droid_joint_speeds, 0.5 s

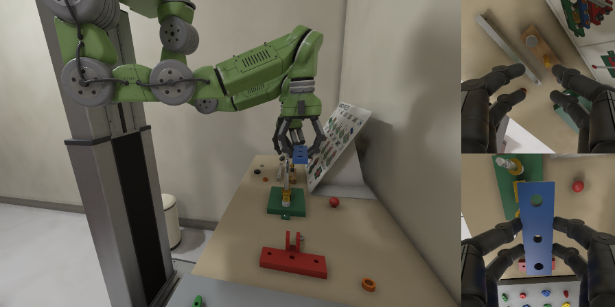R joints -22 -2 77 34 52 -138 75, 520 -26 177, 1 0 -100, 100 -2 1, 30, tips 18 -23 146, 18 22 146, -18 23 146, -18 -23 146. L joints 2 -21 72 55 129 135 -91, 478 209 107, 0 0 -100, 78 -63 0, 30, tips 19 23 146, 18 -23 147, -18 -23 146, -18 23 146. Torso joints 737. Base. Camera 513 -601 345, -30 91 -28, 95 29 -6

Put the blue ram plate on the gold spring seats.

[-0.17, -0.14, 0.10, 0.03, -0.01, 0.01, 0.09, 0.88, 0.000, 0.000, 0.000, 0.000, 0.000, 0.000, 0.000, 0.000, 0.000, 0.000, 0.000, 0.000, 0.00, 0.00, 0.00, 0.00, 0.00, 0.00, 0.00, 0.76, 0.000, 0.000, 0.000, 0.000, 0.000, 0.000, 0.000, 0.000, 0.000, 0.000, 0.000, 0.000, 0.000, 0.000, 0.000, 0.000]
